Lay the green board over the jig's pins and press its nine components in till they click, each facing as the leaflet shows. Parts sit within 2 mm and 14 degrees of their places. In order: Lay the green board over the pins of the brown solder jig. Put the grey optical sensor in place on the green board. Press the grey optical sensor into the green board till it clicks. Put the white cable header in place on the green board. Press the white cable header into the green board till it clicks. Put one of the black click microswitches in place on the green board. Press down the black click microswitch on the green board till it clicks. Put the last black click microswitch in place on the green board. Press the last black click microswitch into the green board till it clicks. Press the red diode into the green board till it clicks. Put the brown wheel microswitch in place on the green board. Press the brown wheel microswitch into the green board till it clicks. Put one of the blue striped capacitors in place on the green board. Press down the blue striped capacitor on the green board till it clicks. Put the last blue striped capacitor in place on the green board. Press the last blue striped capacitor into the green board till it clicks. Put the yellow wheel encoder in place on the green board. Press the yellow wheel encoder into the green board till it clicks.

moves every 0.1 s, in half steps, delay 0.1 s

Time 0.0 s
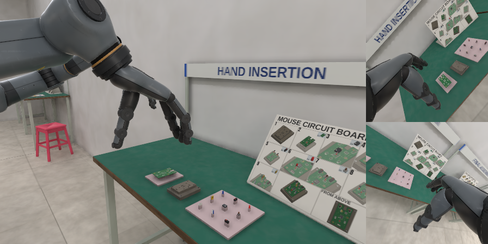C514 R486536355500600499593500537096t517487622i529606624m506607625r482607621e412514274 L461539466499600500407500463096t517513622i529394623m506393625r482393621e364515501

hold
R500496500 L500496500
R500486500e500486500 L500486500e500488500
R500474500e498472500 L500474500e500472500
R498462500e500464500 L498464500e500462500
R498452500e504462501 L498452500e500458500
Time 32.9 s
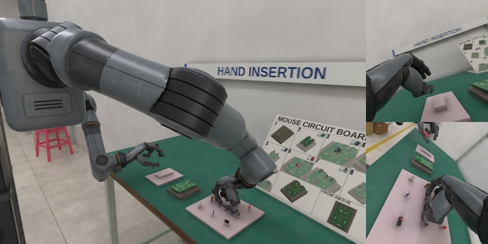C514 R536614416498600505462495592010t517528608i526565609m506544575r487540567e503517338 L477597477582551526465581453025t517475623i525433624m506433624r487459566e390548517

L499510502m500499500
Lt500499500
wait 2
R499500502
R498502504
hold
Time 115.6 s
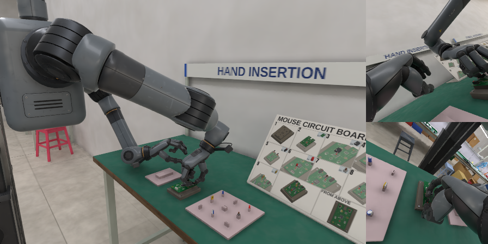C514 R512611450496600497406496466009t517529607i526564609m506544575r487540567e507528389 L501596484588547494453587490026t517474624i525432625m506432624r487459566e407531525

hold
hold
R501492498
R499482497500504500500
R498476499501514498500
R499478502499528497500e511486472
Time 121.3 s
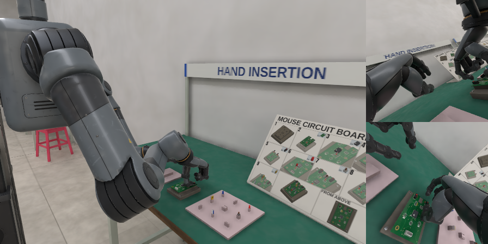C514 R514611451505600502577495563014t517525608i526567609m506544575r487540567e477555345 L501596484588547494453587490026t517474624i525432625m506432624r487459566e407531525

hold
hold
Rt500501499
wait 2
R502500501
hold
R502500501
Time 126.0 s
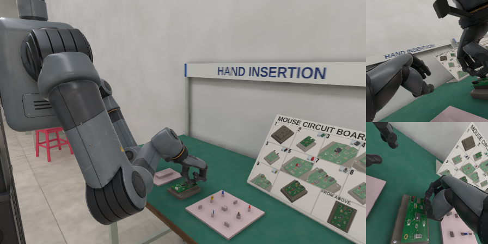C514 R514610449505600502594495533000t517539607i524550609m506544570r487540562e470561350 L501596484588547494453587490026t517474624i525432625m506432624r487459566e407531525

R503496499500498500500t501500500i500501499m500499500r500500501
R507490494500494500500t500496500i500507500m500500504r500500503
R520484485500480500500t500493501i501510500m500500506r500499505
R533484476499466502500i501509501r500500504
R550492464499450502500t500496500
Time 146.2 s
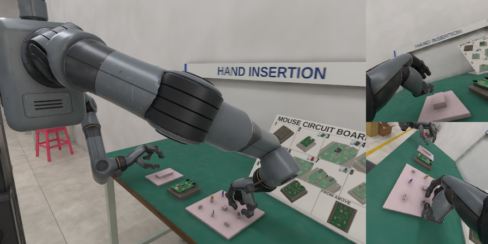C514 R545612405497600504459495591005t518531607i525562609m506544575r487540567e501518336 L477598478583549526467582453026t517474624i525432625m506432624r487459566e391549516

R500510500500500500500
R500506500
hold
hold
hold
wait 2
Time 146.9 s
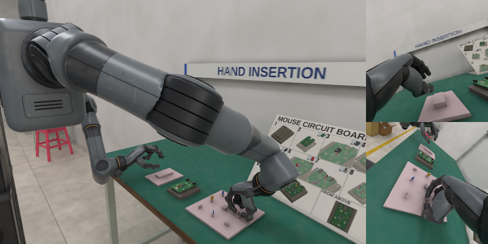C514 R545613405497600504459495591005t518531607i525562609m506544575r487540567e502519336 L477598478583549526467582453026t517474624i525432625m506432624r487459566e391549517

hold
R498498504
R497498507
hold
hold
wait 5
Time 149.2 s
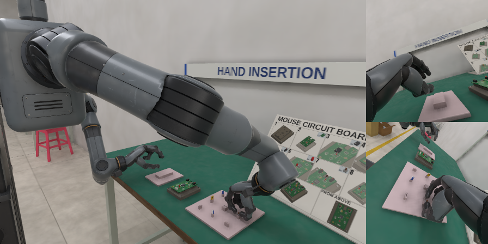C514 R545614406497600504459495591000t517535608i525557609m506544575r487540567e502519336 L477598478583549526467582453026t517474624i525432625m506432624r487459566e391549517

Ri500495500
Ri500495500
Rt500502499i500499499m500500499r500500499
Rm500500497r500500498
R501496498t500504500i500499499r500500497
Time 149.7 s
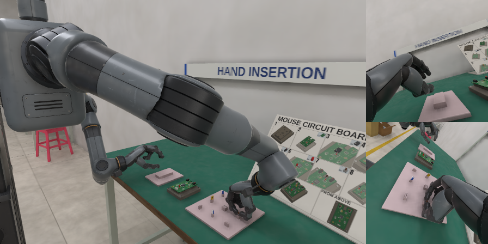C514 R544614406497600504459495591000t517533607i524553609m506544574r487540566e502519337 L477598478583549526467582453026t517474624i525432625m506432624r487459566e391549517

R500488500t500503500i500498499m500500497r500500497
R499480502
R499476502t500502499m500500498
R499482502r500501499
R500492500
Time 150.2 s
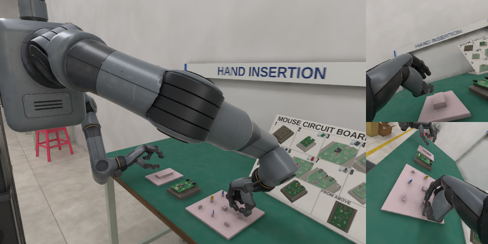C514 R544609406498600504459495591000t517536607i524553609m506544570r487540563e501517335 L477598478583549526467582453026t517474624i525432625m506432624r487459566e391549517

Ri500498499
hold
hold
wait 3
R495498506
R489496515t501501500
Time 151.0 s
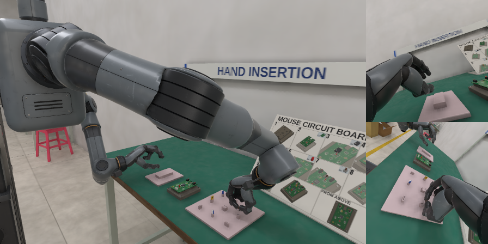C514 R544609406497600504459495591000t517536607i524553609m506544570r487541562e501516335 L477598478583549526467582453026t517474624i525432625m506432624r487459566e391549517

R477496527
R466496539500498500500i500499499m500500501r500500501
R455496554500496500500t500501500
R447496568e509496513
R437498579498498499500
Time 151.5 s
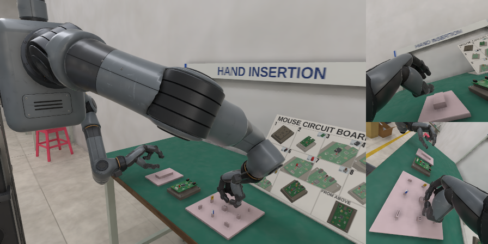C514 R536608417497600504458495591000t517536607i524553608m506544571r487541563e503516336 L477598478583549526467582453026t517474624i525432625m506432624r487459566e391549517

R432500585498496499500
R428500588500496500500
R432498585501496498500i500499500
R439500575501496498500
R442504563m500500501e510516535
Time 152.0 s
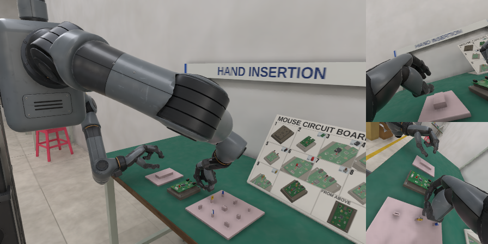C514 R518608440498600503455496589000t517536608i524553609m506544571r487541563e506521345 L477598478583549526467582453026t517474624i525432625m506432624r487459566e391549517

R455506550e508512530
R471508535500498500500
R484508519
R494506508
hold
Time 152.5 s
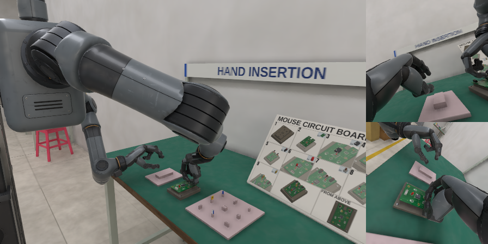C514 R509610450498600503453497588000t517536608i524553609m506544572r487541563e507524351 L477598478583549526467582453026t517474624i525432625m506432624r487459566e391549517

Rr500499501
hold
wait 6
R500502500
hold
R500502500
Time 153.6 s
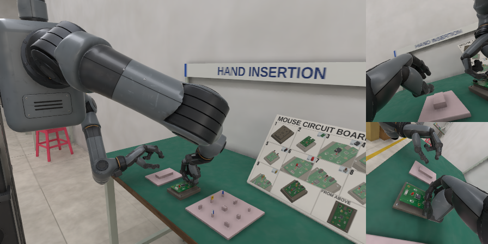C514 R509610450498600503453496588000t517536608i524553609m506544572r487540564e507524351 L477598478583549526467582453026t517474624i525432625m506432624r487459566e391549517

hold
hold
R500500500
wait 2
R500498500
R503496499
R502498501
R502502501
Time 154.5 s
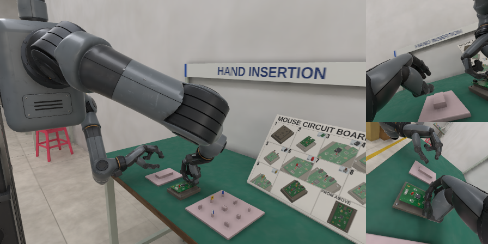C514 R510610450498600503453496588000t517536608i524553609m506544572r487540564e507524351 L477598478583549526467582453026t517474624i525432625m506432624r487459566e391549517

hold
hold
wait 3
R500502500
R500504500
R498504499
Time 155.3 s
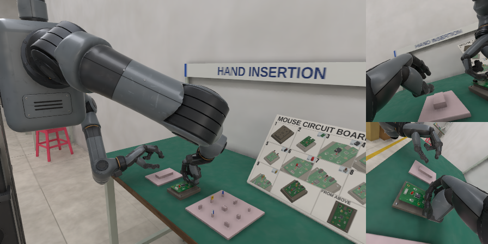C514 R510611450498600503453496588000t517536607i524552609m506544572r487540564e507524351 L477598478583549526467582453026t517474624i525432625m506432624r487459566e391549517

hold
R500502500t500501500
hold
Ri500499500
hold
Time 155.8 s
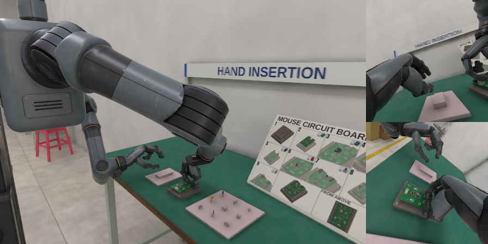C514 R510611450498600503453496588000t517537607i524552609m506544572r487540564e507524351 L477598478583549526467582453026t517474624i525432625m506432624r487459566e391549517

hold
R502500501494500508500
R504500502485500517500
R505502504484500521500
R504502506484500521500
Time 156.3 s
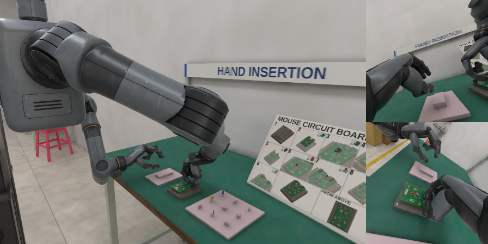C514 R510611450490599496454499589000t518537607i524552609m506544572r487540564e507525354 L477598478583549526467582453026t517474624i525432625m506432624r487459566e391549517

R503502503485500517500i500499499
R501500503490500513500
R500500500495500506500
hold
hold
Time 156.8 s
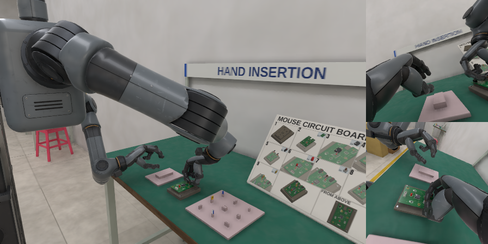C514 R509611450478597487454501589000t518537608i524552608m506544572r487540564e508527361 L477598478583549526467582453026t517474624i525432625m506432624r487459566e391549517

hold
Rt500501499
hold
hold
Rt500501500
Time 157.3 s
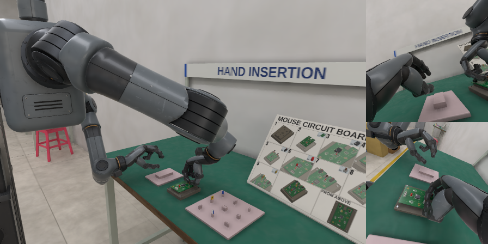C514 R509611450478597487454501589000t518536607i524552608m506544572r487540564e508527361 L477598478583549526467582453026t517474624i525432625m506432624r487459566e391549517

Rt500500501
Rt500499500i500501500
Rt500498500i500502500
Rt500497500i500503500
hold
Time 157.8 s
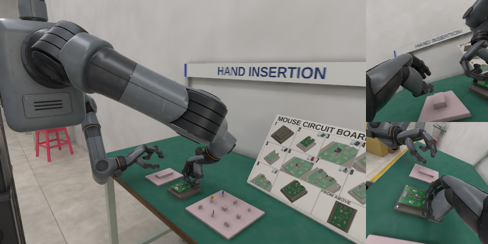C514 R509611450478597487454501589000t518535607i525554608m506544572r487540564e508527361 L477598478583549526467582453026t517474624i525432625m506432624r487459566e391549517

Ri500501500
Rt499498500
Rt499495500i500503500
Rt499494500
Rt499495501
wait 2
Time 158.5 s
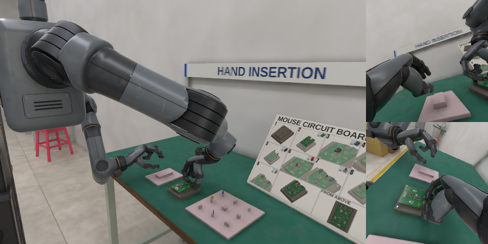C514 R509611450478597487454501589005t518529607i525557608m506544572r487540564e508527361 L477598478583549526467582453026t517474624i525432625m506432624r487459566e391549517

hold
hold
Rt500501500
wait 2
Rt500501500
hold
Rt499501500
R500498500505502494500
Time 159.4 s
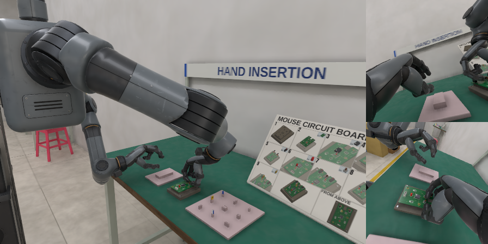C514 R509611450478597487454501589004t518529608i525558608m506544572r487540564e508527361 L477598478583549526467582453026t517474624i525432625m506432624r487459566e391549517

R501492498513506482500t499502500
R498488495520508476500t500502500
R495484491523508473500i500502500m500500501e493476444
R494488493518506480500t500501500m500500502r500500501
R497494497t500501500m500500502r500500502
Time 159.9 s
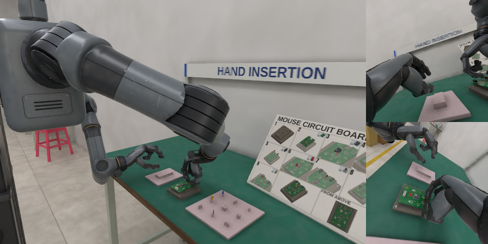C514 R510609450496600502459496591003t517531608i525559608m506544572r487540564e507522350 L477598478583549526467582453026t517474624i525432625m506432624r487459566e391549517

R498500499m500500502r500500502
R500502500500500500500
Rt500505500i499496501r500500501
Rt500505500
Rt500505500i499495500
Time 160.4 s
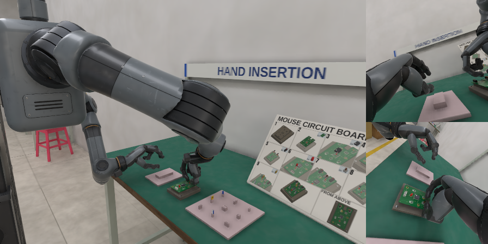C514 R510609450497600504459495591000t517534608i525557609m506544574r487540566e507522349 L477598478583549526467582453026t517474624i525432625m506432624r487459566e391549517

Rt500504500i499494500
Rt500503500
Rt500503500i500497500
Rt500500499i500498499
R500504500t501503498i500496497m500500498r500500498
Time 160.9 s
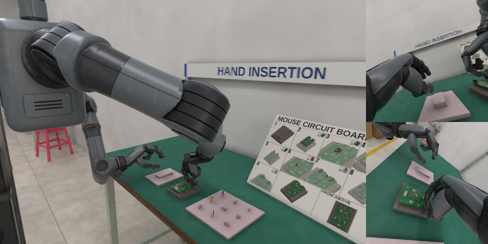C514 R510609450497600504459495591000t517539608i524551610m506544575r487540567e507522349 L477598478583549526467582453026t517474624i525432625m506432624r487459566e391549517

R500508500m500500497r500500497
R500510500m500500497r500500497
R499506502i500498499m500500497r500500497
R498504499m500500497
Ri500498499m500500497r500501498
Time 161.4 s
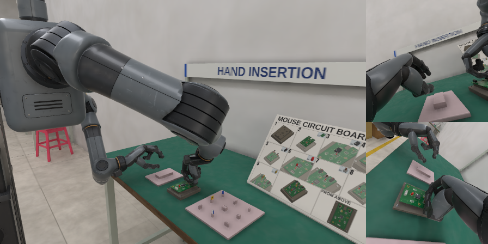C514 R510610450497600504459495591000t517539607i524550608m506544570r487540562e507523349 L477598478583549526467582453026t517474624i525432625m506432624r487459566e391549517

hold
Rr500501499
R501498498500502500500t501501500i500499500
R502492496500506500500t500497500i500504500m500500503r500499502
R506488487500516500500t500493501i501510501m500500506r500499505
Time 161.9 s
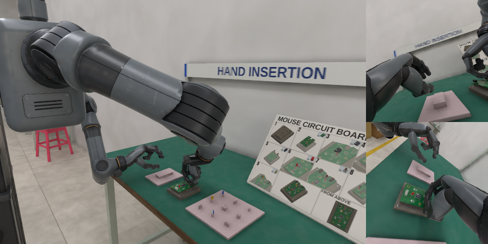C514 R510609449497600504461495592000t517539607i524551608m506544569r487541561e506523348 L477598478583549526467582453026t517474624i525432625m506432624r487459566e391549517

R511484472498530499500t500492501i501510501m500500506r500499505
R516488457498546499500t501495500
R522496444500560500500i500503500
R522500438500568500500t500499500r500500501
R520498434500570500500
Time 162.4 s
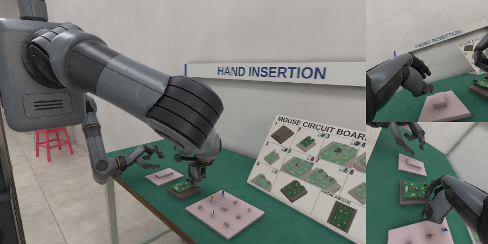C514 R514607437499600503505497600004t518532608i525561609m506544575r487540566e498521333 L477598478583549526467582453026t517474624i525432625m506432624r487459566e391549517

R519496434499570497500
R522498438499570497500
R524502438501570498500 L500500500500498500500
R525504437501570498500
R528504436499570497500 L500500500
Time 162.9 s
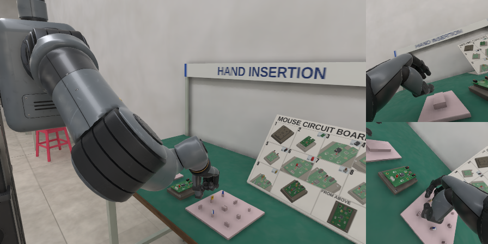C514 R520607420502600504565496576005t517531608i525561609m506544575r487540567e477532318 L477598478583549527467582453026t517474624i525432625m506432624r487459566e391549516

R529504436499570497500
R526508444498562499500
R519514454498548499500
R512518470499532497500
R504524486
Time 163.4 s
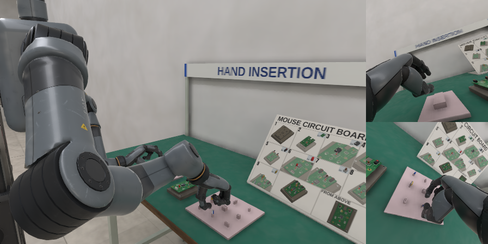C514 R525609407504600502592496538005t517531608i525561609m506544575r487540567e464540317 L477598478583549527467582453026t517474624i525432625m506432624r487459566e391549516

R500524496498504499500
R498518499
hold
R500504500
hold
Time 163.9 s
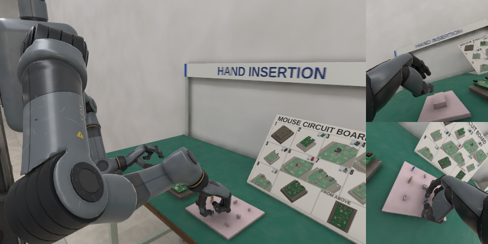C514 R525613406504600502594495535005t517531608i525561609m506544575r487540567e461543318 L477598478583549527467582453026t517474624i525432625m506432624r487459566e391549516

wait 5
R498500499
hold
R498500499
hold
hold
hold
hold
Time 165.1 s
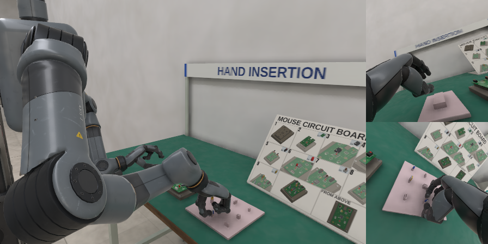C514 R525613406504600502594495535005t517531608i525561609m506544575r487540567e461543318 L477598478583549527467582453026t517474624i525432625m506432624r487459566e391549516

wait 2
Rt500506500i499495500
hold
Ri499495500
Rt500503500i499495500
Rt500498500i500499500
Rt501500498i500499498m500500499r500500499
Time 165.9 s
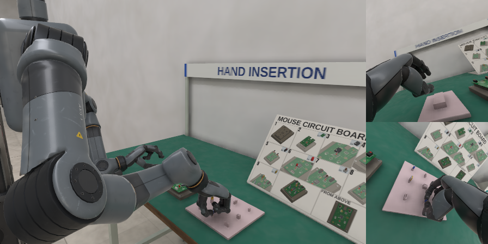C514 R525613406504600502594495535000t517536608i525555610m506544575r487540567e461543318 L477598478583549527467582453026t517474624i525432625m506432624r487459566e391549516

R500496500m500500497r500500497
R500490500t501503499i500498499
R500484500t500503500m500500497r500500497
R500478500r500501498
R500482500
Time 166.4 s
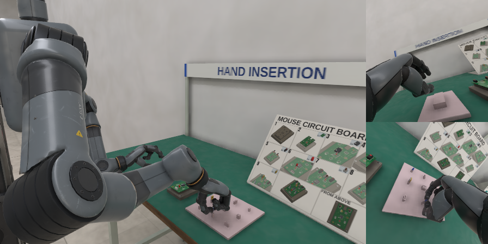C514 R525610406504600502594495535000t517536608i525555609m506544571r487541563e461542317 L477598478583549527467582453026t517474624i525432625m506432624r487459566e391549516

Rm500500499
hold
hold
hold
hold
